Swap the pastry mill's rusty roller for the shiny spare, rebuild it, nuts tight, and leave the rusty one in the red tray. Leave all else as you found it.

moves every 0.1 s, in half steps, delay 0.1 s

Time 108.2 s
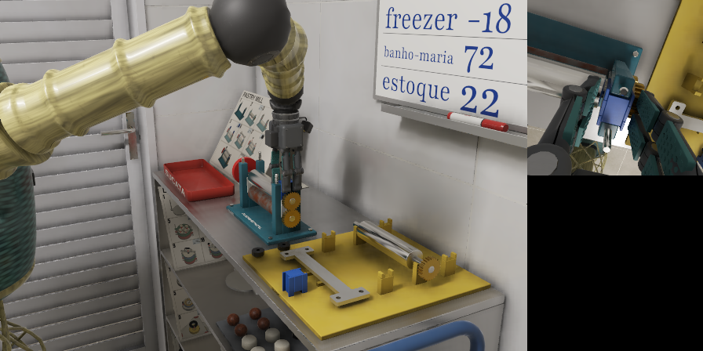C517 R516595551500600500541500409044e498500439

hold
R500500500
hold
hold
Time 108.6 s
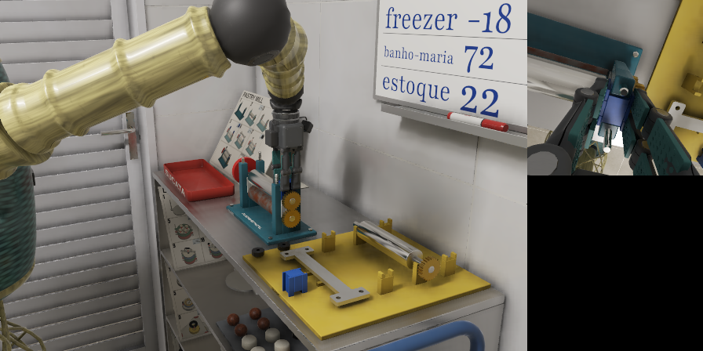C517 R516595551500600500541500409028e498500439

hold
R498482500
R500460500
R500434502
R498420502
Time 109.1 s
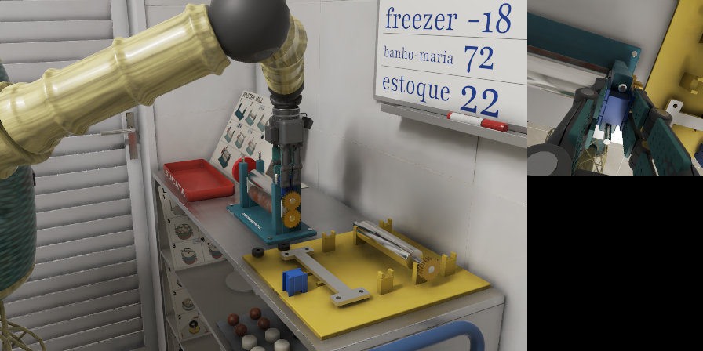C517 R516589551500600500541500409028e496496438

R498430500
R498450500
R500476502
R500492502
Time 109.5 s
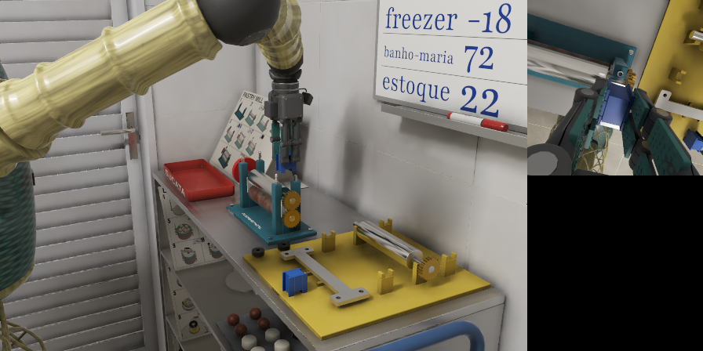C517 R516576551500600500541500409028e494492436

hold
hold
R500498484
R503498462e499508462
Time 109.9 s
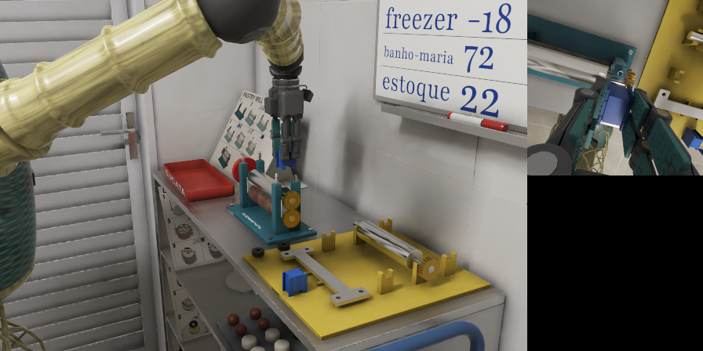C517 R516575550500600500541500409028e494492435

R503508434e497516436
R506522414e493522420
R506532406
R506536404
